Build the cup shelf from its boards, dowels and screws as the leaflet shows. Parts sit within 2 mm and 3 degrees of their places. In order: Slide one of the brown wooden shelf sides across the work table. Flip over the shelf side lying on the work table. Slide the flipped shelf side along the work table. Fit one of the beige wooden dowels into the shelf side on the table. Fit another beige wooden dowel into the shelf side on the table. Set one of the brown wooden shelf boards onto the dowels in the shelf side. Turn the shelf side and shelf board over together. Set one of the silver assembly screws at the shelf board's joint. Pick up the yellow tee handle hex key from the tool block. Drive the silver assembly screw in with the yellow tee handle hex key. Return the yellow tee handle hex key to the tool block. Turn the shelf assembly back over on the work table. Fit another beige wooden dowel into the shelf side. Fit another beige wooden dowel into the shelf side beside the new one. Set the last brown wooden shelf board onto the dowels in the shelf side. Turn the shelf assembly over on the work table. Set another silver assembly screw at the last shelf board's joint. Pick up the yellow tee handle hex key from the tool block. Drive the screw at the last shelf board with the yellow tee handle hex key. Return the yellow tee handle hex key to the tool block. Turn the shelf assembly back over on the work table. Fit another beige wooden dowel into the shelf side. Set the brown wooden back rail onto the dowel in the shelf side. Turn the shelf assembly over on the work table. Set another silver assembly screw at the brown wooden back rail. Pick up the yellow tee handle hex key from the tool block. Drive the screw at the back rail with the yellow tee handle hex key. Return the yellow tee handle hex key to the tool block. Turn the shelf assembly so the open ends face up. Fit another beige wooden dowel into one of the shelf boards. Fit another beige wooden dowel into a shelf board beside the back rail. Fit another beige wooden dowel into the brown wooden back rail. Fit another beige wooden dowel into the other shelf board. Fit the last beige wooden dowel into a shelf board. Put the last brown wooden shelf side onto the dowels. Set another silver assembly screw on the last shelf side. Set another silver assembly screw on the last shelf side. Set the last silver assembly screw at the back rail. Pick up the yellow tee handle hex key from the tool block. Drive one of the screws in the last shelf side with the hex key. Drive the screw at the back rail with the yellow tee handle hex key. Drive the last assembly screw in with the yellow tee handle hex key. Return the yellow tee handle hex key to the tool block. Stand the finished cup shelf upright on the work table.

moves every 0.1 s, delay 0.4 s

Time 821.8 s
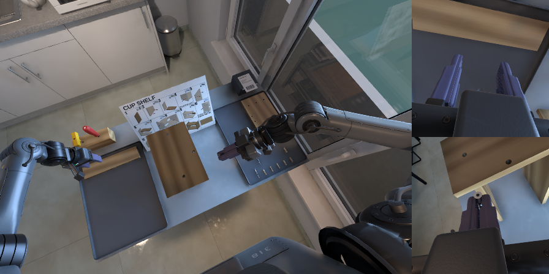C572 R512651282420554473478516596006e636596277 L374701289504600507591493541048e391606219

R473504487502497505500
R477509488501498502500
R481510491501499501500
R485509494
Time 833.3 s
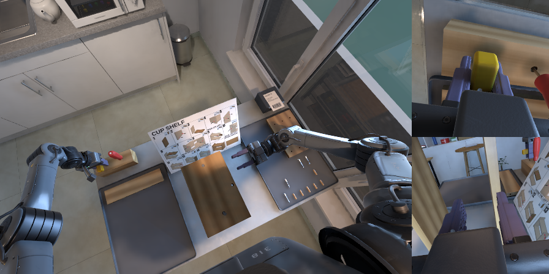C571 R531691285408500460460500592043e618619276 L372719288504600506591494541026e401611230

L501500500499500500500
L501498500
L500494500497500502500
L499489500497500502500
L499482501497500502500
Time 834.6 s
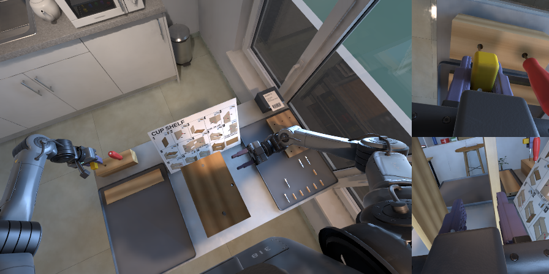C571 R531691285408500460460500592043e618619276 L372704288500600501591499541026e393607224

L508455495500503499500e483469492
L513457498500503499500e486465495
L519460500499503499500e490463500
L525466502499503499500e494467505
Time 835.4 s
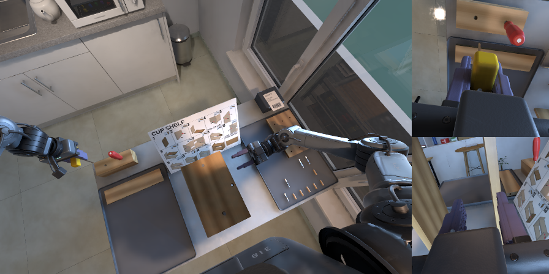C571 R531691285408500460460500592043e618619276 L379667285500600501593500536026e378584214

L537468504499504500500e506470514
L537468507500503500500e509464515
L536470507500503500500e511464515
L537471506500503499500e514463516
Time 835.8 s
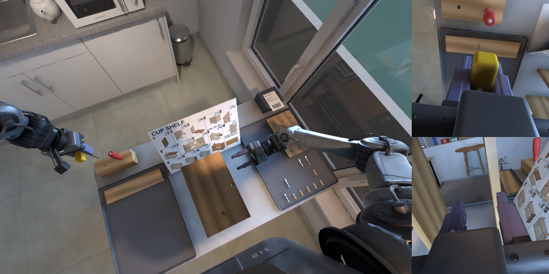C571 R532690286408500460460500592043e620618276 L395652290500600501595500531026e379570221

L540475507500503499500e518462518
L543482508500504500500e523464520
L546487508500504500500e528466521
L547491507500503499500e528474522
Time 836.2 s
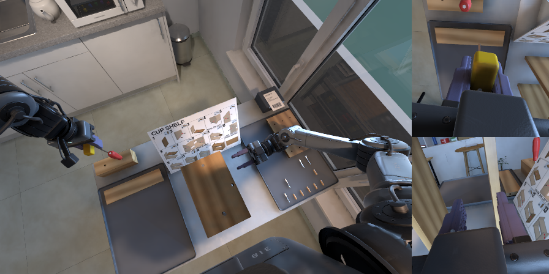C571 R531690285408500460460500592043e619618276 L410639290500600501596500526026e382555225

L546493507500503499500
L546494508500503500500
L544495507500503500500e526496521
L533495506
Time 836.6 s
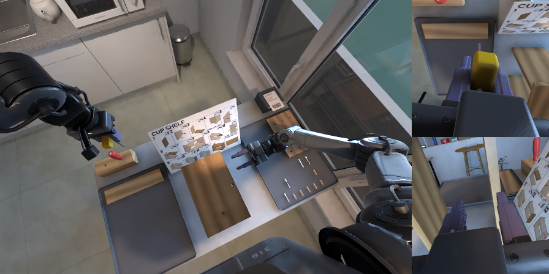C571 R531691285408500460460500592043e618619276 L429631293500600500598500521026e392540234

L521496504500501499500
L510498502
hold
hold
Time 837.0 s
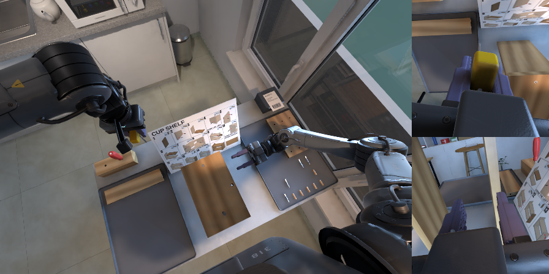C571 R532690286408500460460500592043e620618277 L451628298500600500599500516026e405535246

hold
B497499500
B490496500
B480493500
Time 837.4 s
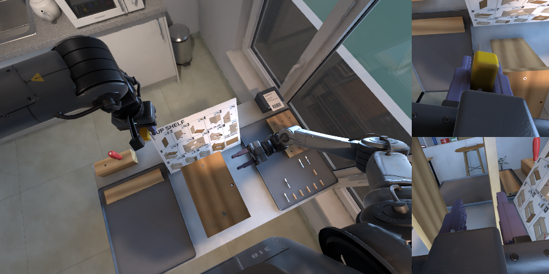C571 R531691285408500460460500592043e619619276 L455627297501600500599499516026e407535246

B471489500
B462485500
B454482500
B447481500
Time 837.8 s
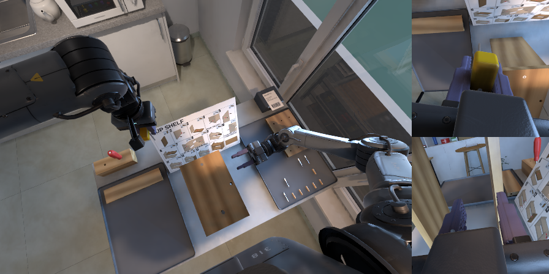C571 R535690285408500461461500592043e622618275 L459626298501600500599499514026e409535248

B443479500
B441477500
B440477500
B440478500
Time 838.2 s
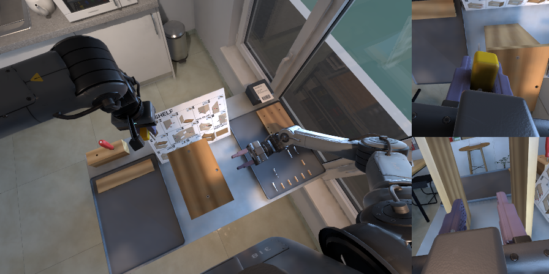C570 R534690287408500460460500592043e619619279 L458627299501600500599499515026e407535251

B442478501
B446479501
B452482500
B459485500
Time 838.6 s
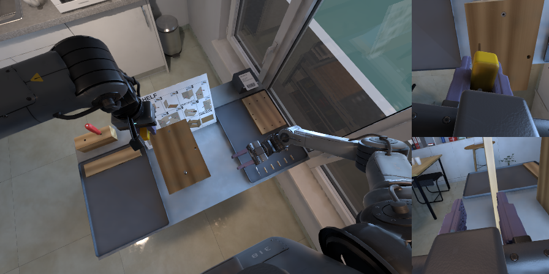C571 R535691285409500458458500591043e620619281 L459628296501600500598499518026e409536246

B467488500
B477491500
B486495500
hold
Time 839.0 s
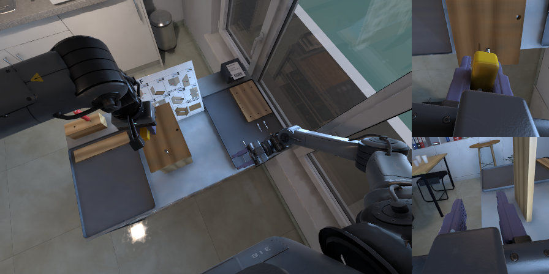C571 R534687286408500460460500592043e620615278 L459623298501600500599499516026e408532249

hold
hold
hold
hold
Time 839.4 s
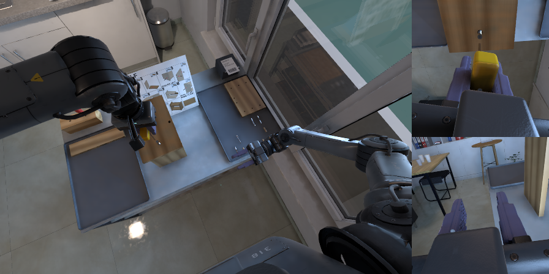C571 R536693288409500459459500591043e623621279 L460629300501600500599499516026e411537248

hold
R494500503 L500501501500501500500
R487500507 L500503501500502500500
R476500512 L500505501500503500500
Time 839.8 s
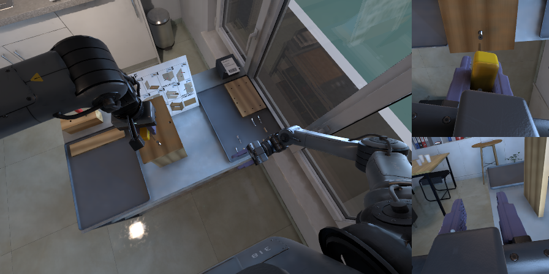C571 R533690291409500459459500591043e621618282 L457626303501600500599499516026e409534251

R468501517 L500506501500504500500
R461501520 L499507501500504500500
R458501522 L499507501500504500500
R457501522 L500506501
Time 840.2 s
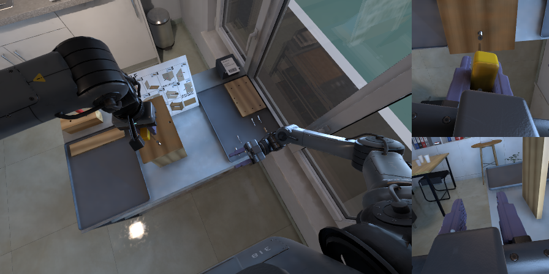C571 R531693290409500459459500591043e621622280 L459630300501600500599499514026e411538249

R458501522 L500505501500501500500
R459502521 L500504500
R459502520 L500504500
R457502516
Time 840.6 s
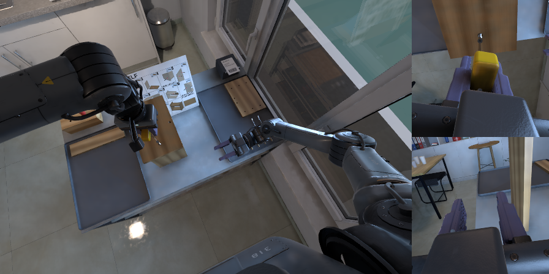C571 R514693299409500459459500591043e609627285 L459633301501600500600499508026e412539250

R457502512 L500501500
R459501504
R464501496
R469501491
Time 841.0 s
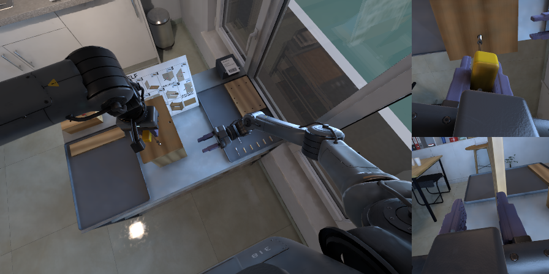C571 R495694308409500459459500591043e591630291 L459635301501600500600499508026e412541250

R472500490 L500500500
R474499490
R476499490
R479499491
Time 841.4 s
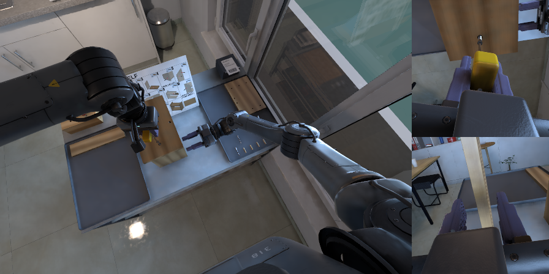C571 R478695308409500459459500591043e575631293 L460635301501600500600499508026e412541250

R481500492
R486500494
R491499495
R497500498
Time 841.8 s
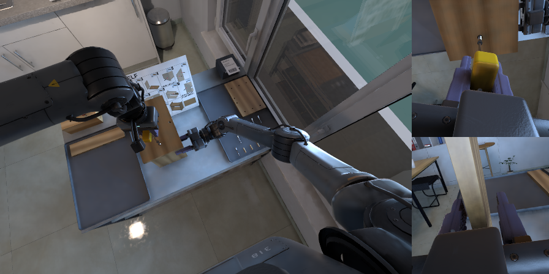C571 R466694304409500459459500591043e568633291 L459636301501600500600499508026e412541250

hold
hold
hold
hold
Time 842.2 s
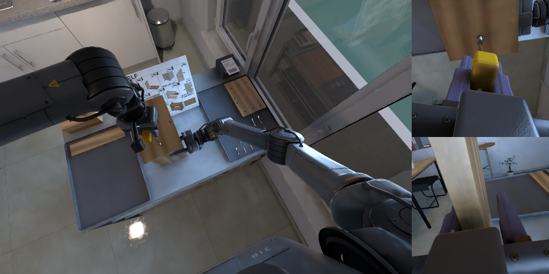C571 R461694301409500459459500591043e564633289 L459636301501600500600499508026e412541250

R500500500500500500460
R500500500499500500460
R500500500499500500460
hold
R499499500500500500470
hold
R500500500
hold
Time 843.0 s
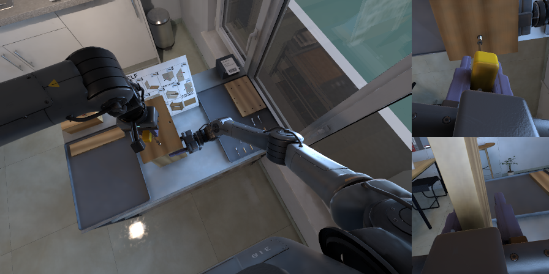C571 R461694301409500459459501591030e564633289 L459636301501600500600499508026e411541250

hold
hold
hold
hold
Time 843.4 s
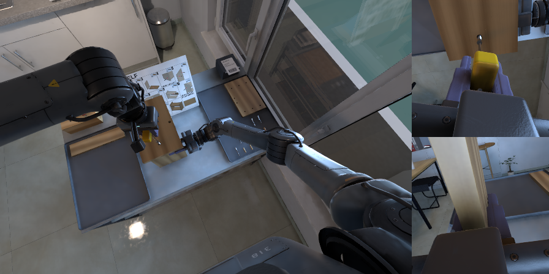C571 R461694301409500459459501591020e564633289 L459635301501600500600499508026e411541250

L500500500500510500500
L500500501500519500500
L500500501500522501500
L500501500500520501500e504493500
L500501500500512500500
L500500500
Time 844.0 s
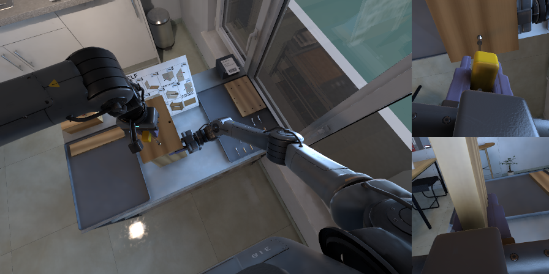C571 R461694301409500459459500591020e564633289 L460636301501600500600499497026e412541250

hold
hold
hold
L500500500500501500500
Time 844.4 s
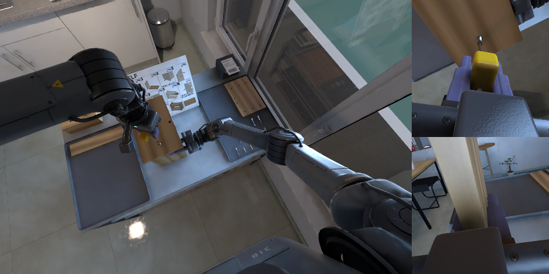C571 R461694301409500459459500591020e564633289 L460636301500600500597500474026e413539250

L500501500
L500502500
L500503500
L500503500
L500503500
L499503500
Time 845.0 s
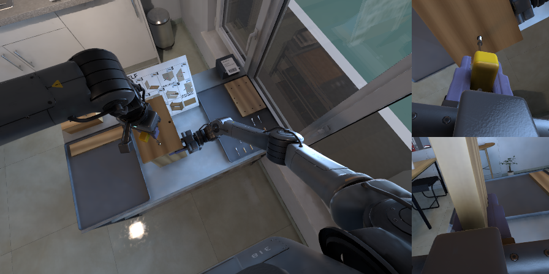C571 R461694301409500459459500591020e564633289 L460636301500600500596500473026e413539250

hold
hold
hold
L501505500
